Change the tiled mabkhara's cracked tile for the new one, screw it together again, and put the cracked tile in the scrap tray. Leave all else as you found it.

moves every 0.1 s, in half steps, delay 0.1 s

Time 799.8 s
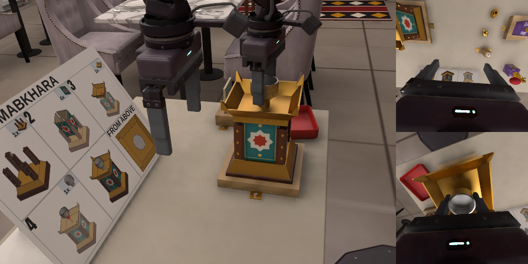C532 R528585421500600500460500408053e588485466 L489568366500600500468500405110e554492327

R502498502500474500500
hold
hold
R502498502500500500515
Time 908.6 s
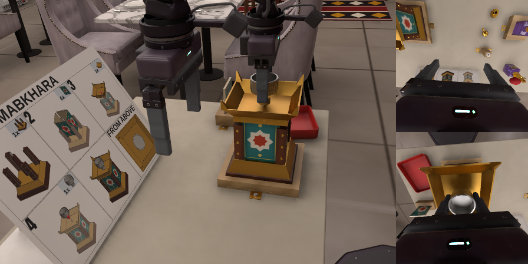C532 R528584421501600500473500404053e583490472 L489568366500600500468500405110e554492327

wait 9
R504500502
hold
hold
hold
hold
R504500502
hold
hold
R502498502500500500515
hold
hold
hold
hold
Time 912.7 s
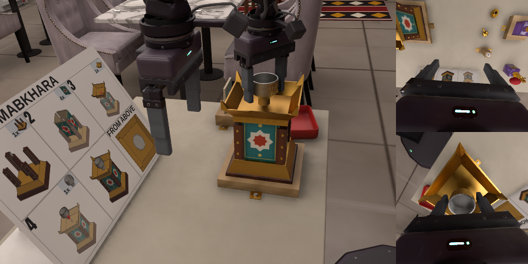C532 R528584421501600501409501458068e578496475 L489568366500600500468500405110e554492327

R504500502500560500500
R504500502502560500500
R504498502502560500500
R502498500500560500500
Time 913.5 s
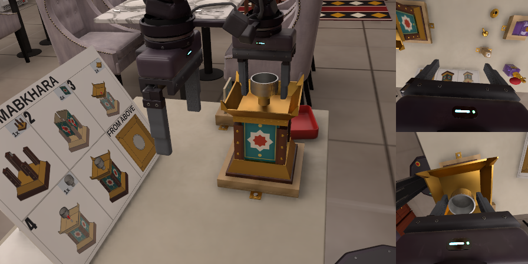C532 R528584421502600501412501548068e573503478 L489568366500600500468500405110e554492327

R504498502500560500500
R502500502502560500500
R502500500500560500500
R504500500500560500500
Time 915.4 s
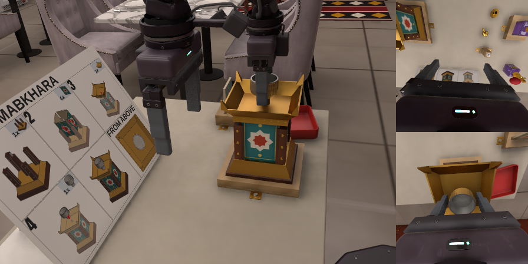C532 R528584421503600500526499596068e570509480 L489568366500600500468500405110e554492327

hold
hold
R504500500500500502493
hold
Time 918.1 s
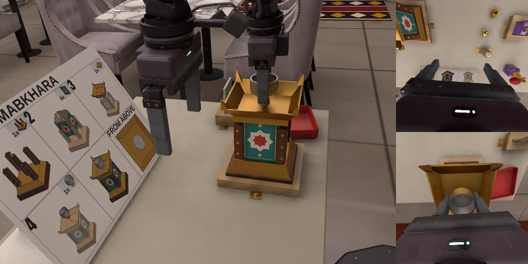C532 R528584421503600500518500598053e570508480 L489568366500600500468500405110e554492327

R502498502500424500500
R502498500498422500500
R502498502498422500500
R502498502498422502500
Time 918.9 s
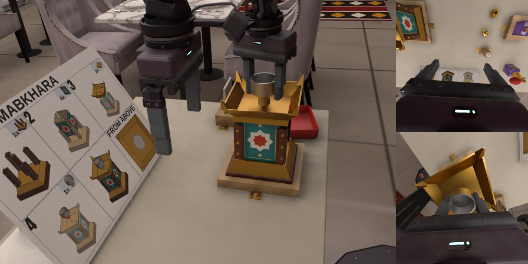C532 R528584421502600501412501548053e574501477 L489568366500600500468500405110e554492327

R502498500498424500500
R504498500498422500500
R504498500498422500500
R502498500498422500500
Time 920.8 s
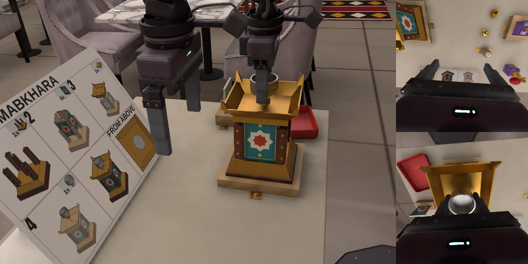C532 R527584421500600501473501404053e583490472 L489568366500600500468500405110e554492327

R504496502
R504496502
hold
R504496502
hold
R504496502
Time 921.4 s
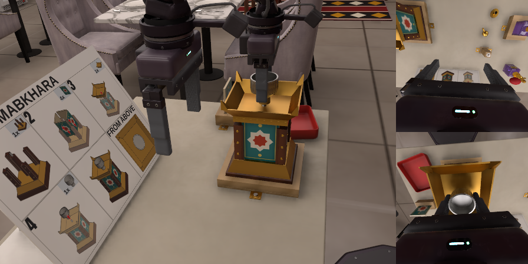C532 R528583421500600501473501404053e583490472 L489568366500600500468500405110e554492327

R504494502
hold
R504498502
hold
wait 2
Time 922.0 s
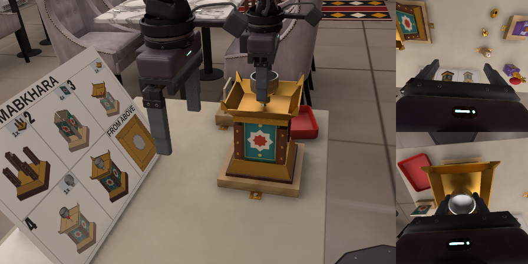C532 R528583421500600500473501404053e583490472 L489568366500600500468500405110e554492327

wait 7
R504500502
R504502502
R504504502
hold
R504502502
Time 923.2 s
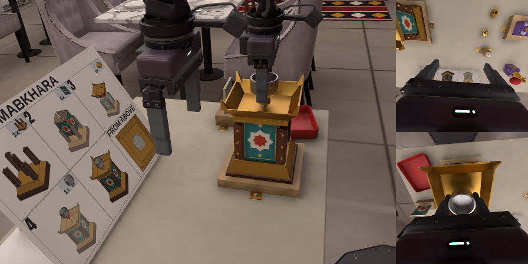C532 R528584421500600500473501404053e583490472 L489568366500600500468500405110e554492327

hold
hold
R504498502500500500515
hold
hold
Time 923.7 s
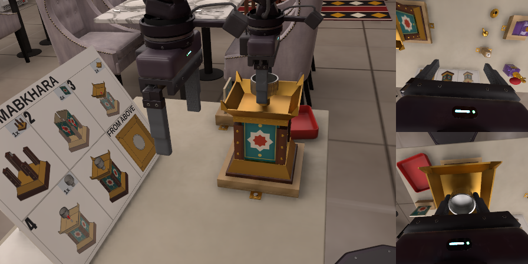C532 R528584421500600500473500404053e583490472 L489568366500600500468500405110e554492327

hold
R502498502
hold
hold
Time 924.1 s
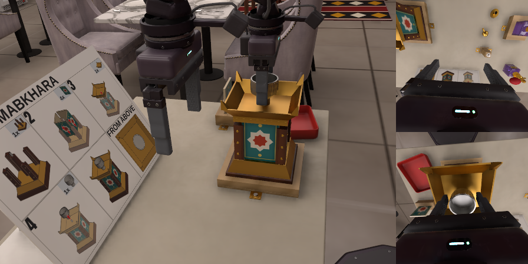C532 R528584421500600500473501404068e583490472 L489568366500600500468500405110e554492327

hold
hold
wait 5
R502498500500506500500
R502498500500528500500
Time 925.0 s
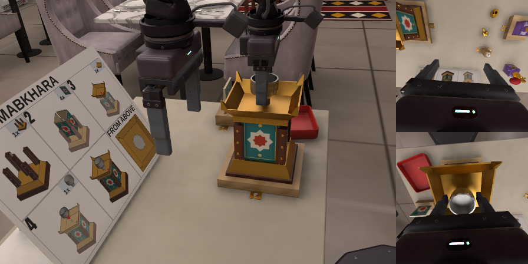C532 R528584421500600501472501404068e583490472 L489568366500600500468500405110e554492327

R504500502500550500500
R502500502500560502500
R502498500500560502500
R502498502500560500500
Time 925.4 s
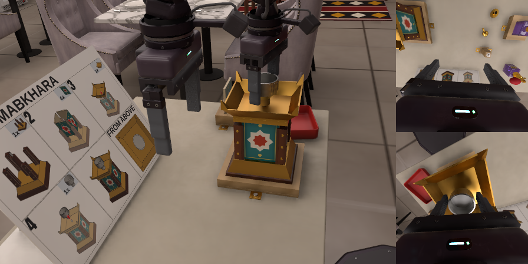C532 R528584421500600501439501420068e581492473 L489568366500600500468500405110e554492327

R504500502500560500500
R504500502502560500500
R502498500502560500500
R502498500500560500500
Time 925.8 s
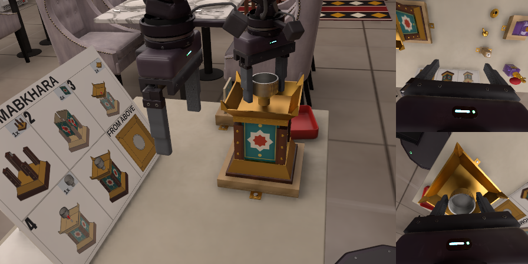C532 R528584421501600501408501461068e578496475 L489568366500600500468500405110e554492327

R504498500500560500500
R504498502502560500500
R504500502502560500500
R504500502500560500500
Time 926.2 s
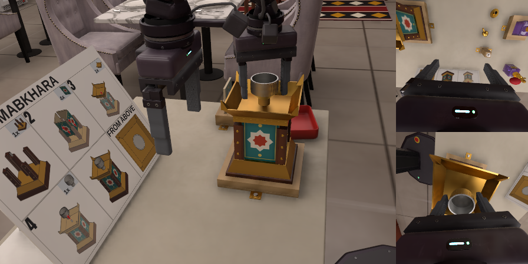C532 R528584421502600502400502507068e576499476 L489568366500600500468500405110e554492327

R502498502500560502500
R502498502502560502500
R504498502500560500500
R504500502500560500500
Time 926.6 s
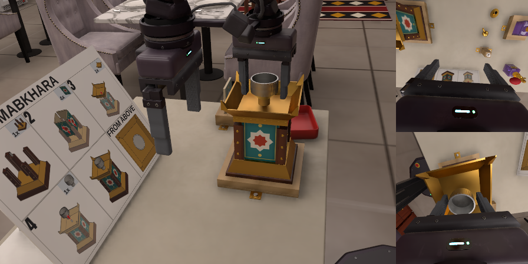C532 R528584421502600501411501546068e574501477 L489568366500600500468500405110e554492327

R502500502500560500500
R502500500502560500500
R502498500502560500500
R504498500500560500500
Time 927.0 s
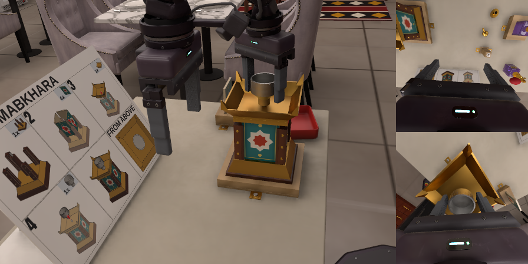C532 R528584421502600501441501581068e572505478 L489568366500600500468500405110e554492327

R504500502500560500500
R502500502502560500500
R502498502502560500500
R504498502500560502500
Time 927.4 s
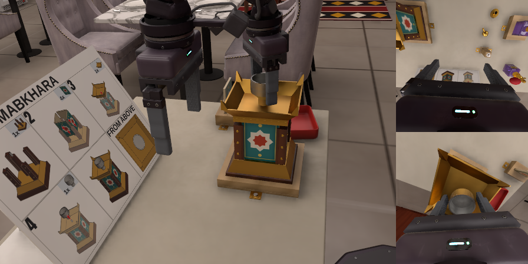C532 R528584421503600501484500599068e571508479 L489568366500600500468500405110e554492327

R504498502500560502500
R504500502500554500500
R504500500500532500500
hold
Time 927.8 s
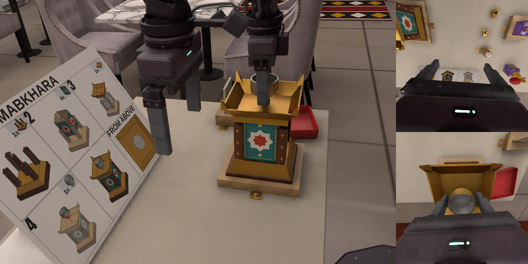C532 R528584421503600500526500596068e570509480 L489568366500600500468500405110e554492327

R502498500
hold
R502498502500500500500
hold
hold
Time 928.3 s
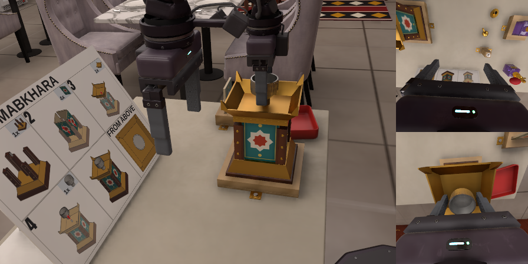C532 R528584421503600500527500596068e570509480 L489568366500600500468500405110e554492327

R502500502500500500493
hold
R504498500
R504498500
R504498502500500500493
hold
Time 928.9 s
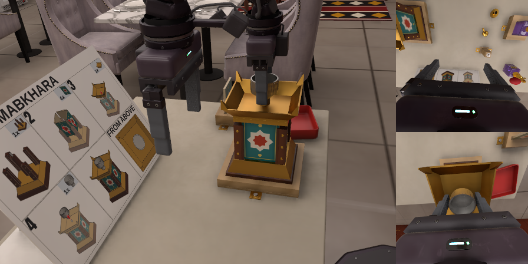C532 R528584421503600500527500596061e570509480 L489568366500600500468500405110e554492327

R502500502500500500493
hold
R502500500500500500493
hold
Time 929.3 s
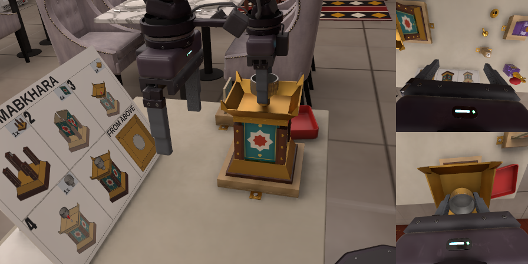C532 R528584421503600500527499596053e570509480 L489568366500600500468500405110e554492327

hold
hold
R502498502
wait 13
R504498502500492502500
R504498502500464502500
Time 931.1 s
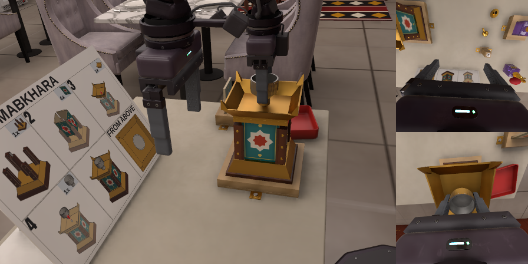C532 R528584421503600500524499597053e570508480 L489568366500600500468500405110e554492327

R504498502500436500500
R504498502500420498500
R502498502500418500500
R502498502500418500500
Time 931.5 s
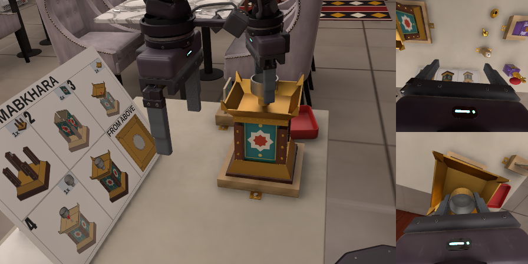C532 R528584421502600500472500596053e572506479 L489568366500600500468500405110e554492327

R502500502500518500500
hold
hold
hold
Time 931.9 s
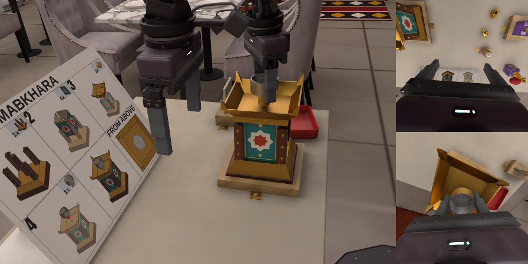C532 R528584421503600501479500598053e571507479 L489568366500600500468500405110e554492327

hold
R502498502500500500514
hold
hold
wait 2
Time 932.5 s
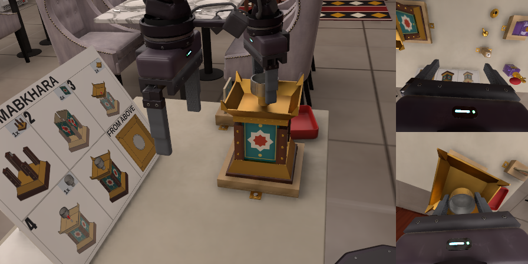C532 R528584421503600501479500598067e571506479 L489568366500600500468500405110e554492327

hold
R504500500
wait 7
R502498502500506500500
R502498502500528500500
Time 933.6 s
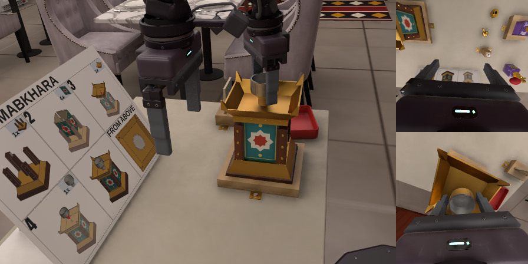C532 R528584421503600501481500598067e571507479 L489568366500600500468500405110e554492327

R504498502500550500500
R504500502500560500500
R502498500502560502500
R502498500502560502500
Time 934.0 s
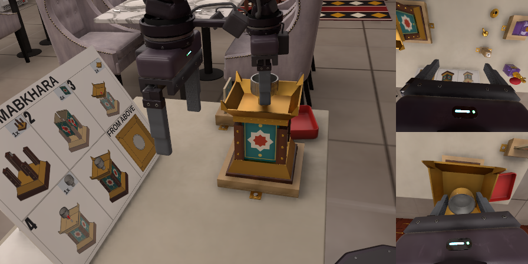C532 R528584421503600500523499597067e570508480 L489568366500600500468500405110e554492327

R502498500500560500500
R502500502500560500500
R502500502500560500500
R504500502500554500500
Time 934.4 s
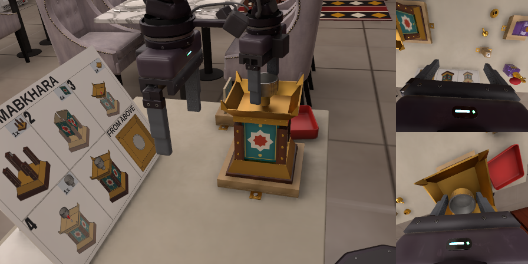C532 R528584421502600499560499580067e570509480 L489568366500600500468500405110e554492327

R504498500500532500500
hold
hold
hold
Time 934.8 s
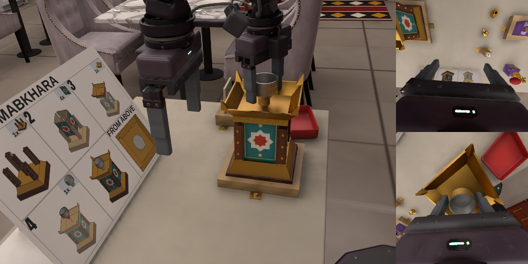C532 R528584421502600499575499567067e570509481 L489568366500600500468500405110e554492327

hold
hold
hold
R502500502500500500493
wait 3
R504498502500500500493
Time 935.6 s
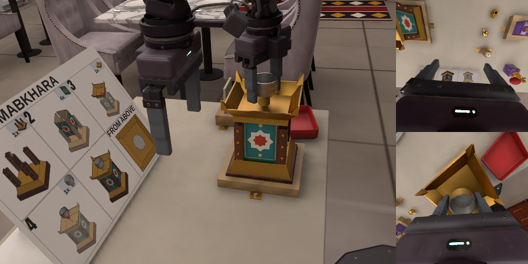C532 R528584421503600499574499567060e570509481 L489568366500600500468500405110e554492327

hold
R502498500500500500493
hold
R502498500500500500493
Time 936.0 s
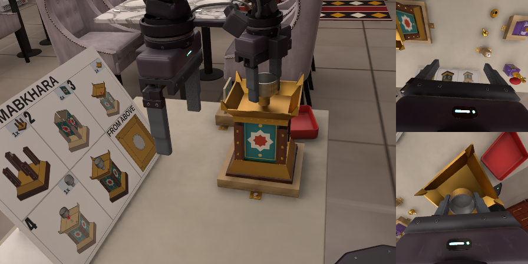C532 R528584421503600499574499567054e570509481 L489568366500600500468500405110e554492327

hold
hold
R502498502
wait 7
R504498502
hold
hold
hold
hold
hold
hold
R504498502500498500500
R504498502500490500500
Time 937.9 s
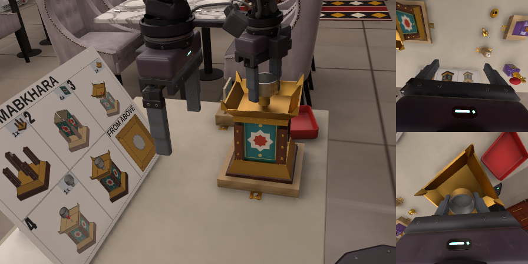C532 R528584421503600499574499567054e570509481 L489568366500600500468500405110e554492327

R504498502500482500500
R502498502500480500500
R502498502500478500500
R502498502500478500500
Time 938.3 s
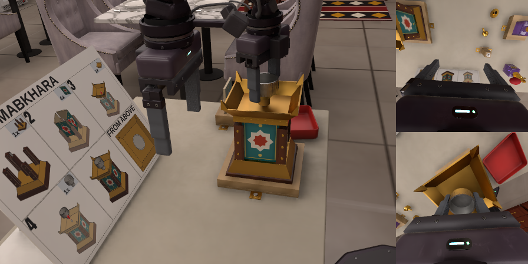C532 R528584421503600499567499575054e570508481 L489568366500600500468500405110e554492327

R502498502500480500500
R504498502500480500500
R504498500498478502500
R502498500498478502500
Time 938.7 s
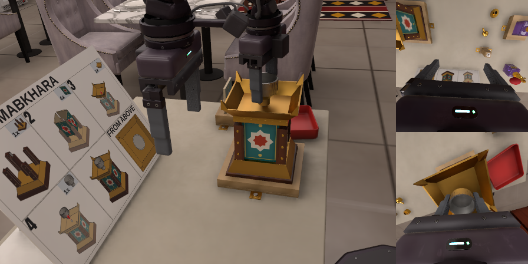C532 R528584421503600500552499586054e571507480 L489568366500600500468500405110e554492327

R502498502500480500500
R502498502500480500500
R502498502500480500500
R504498502500480500500
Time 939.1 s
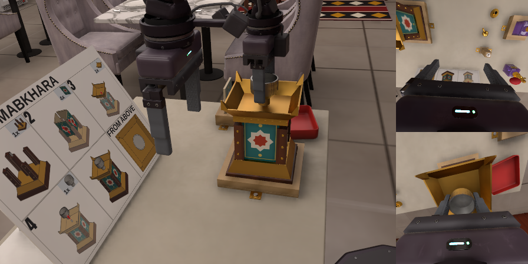C532 R528584421503600500537499593054e571507480 L489568366500600500468500405110e554492327

R504498502500478500500
R502498502500478500500
R502498500498480500500
R502498500498480500500
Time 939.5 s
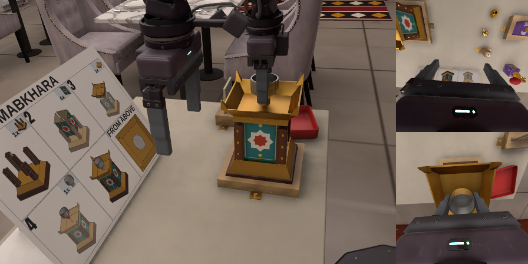C532 R528584421503600500523499597054e572506479 L489568366500600500468500405110e554492327

R502498502500478500500
R504498502500478500500
R504498502500480500500
R502498502500480500500
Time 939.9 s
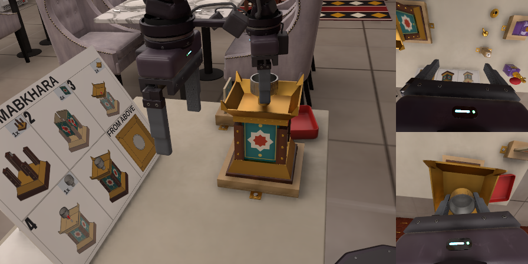C532 R528584421503600500505500600054e572505479 L489568366500600500468500405110e554492327

R502498500498480502500
R502498500498480502500
R502498502500480500500
hold
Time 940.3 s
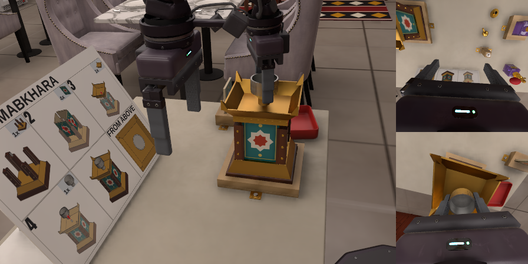C532 R528584421502600500491500600054e573504479 L489568366500600500468500405110e554492327

hold
hold
hold
R504498502498482500500
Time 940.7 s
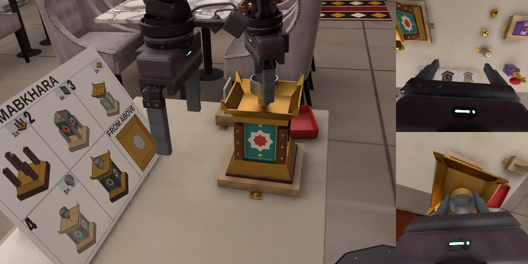C532 R528584421503600501487500599054e573504478 L489568366500600500468500405110e554492327

R504498500498454500500
R502498500500436500500
R502498500500432500500
R502498500498432500500
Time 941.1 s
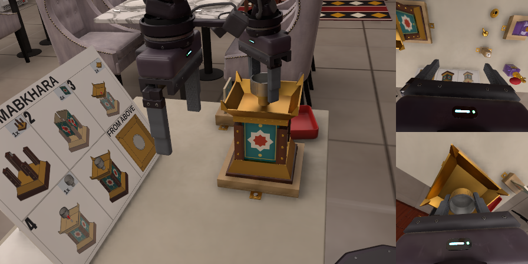C532 R528584421503600501446500584054e574501477 L489568366500600500468500405110e554492327

R502498502498432500500
R502498500498432500500
R504498502498432500500
R504498502498434500500
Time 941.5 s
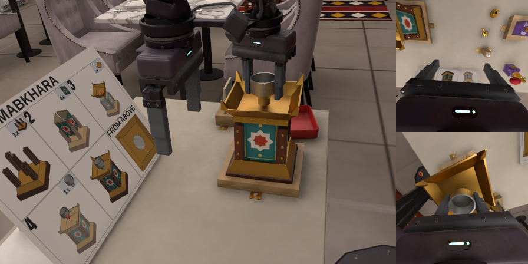C532 R528584421503600502415501552054e575499476 L489568366500600500468500405110e554492327

R502498502498434500500
R502498500498432500500
R504498500498432500500
R504498500498434500500
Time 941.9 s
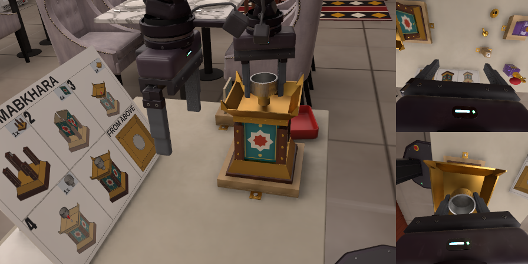C532 R528584421502600501400502496054e579495474 L489568366500600500468500405110e554492327

R502498502498432500500
R502498502500432500500
R504498502500434502500
R504498500498432500500
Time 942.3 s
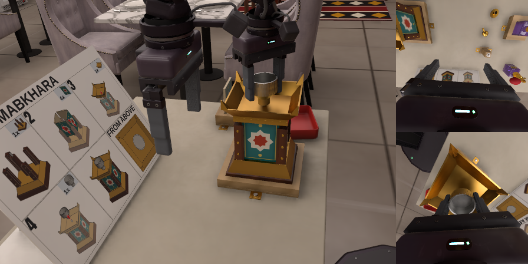C532 R528584421500600502415501447054e581491472 L489568366500600500468500405110e554492327

R502498502498432500500
R502498502498432500500
R504498502500434500500
R504498500500434500500
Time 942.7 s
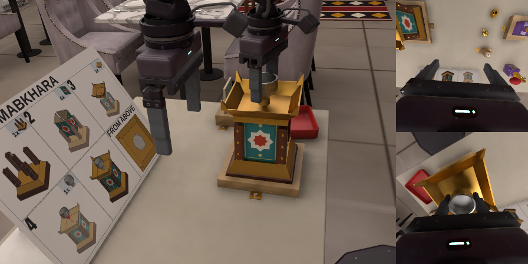C532 R528584421500600501453501412054e585488470 L489568366500600500468500405110e554492327

R502498500500450500500
R502498502500478500500
hold
hold
